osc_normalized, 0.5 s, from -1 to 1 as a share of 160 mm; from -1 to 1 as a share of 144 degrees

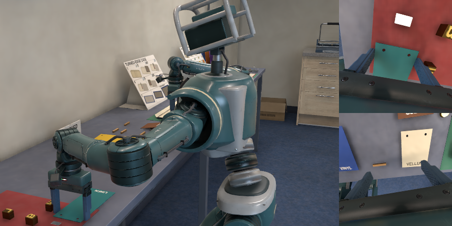R 308 -389 116, -2 0 -100, 10 -99 0, 109. L 330 396 12, 0 3 -100, 100 -1 0, 89. Base. Camera -267 1193 557, 35 -90 -26, -93 -36 0

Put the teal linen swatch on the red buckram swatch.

[0.000, 0.000, 0.000, 0.000, 0.000, 0.000, -0.98, 0.098, -0.329, 0.375, 0.000, -0.001, -0.062, -0.40, 0.000, 0.000, 0.000]
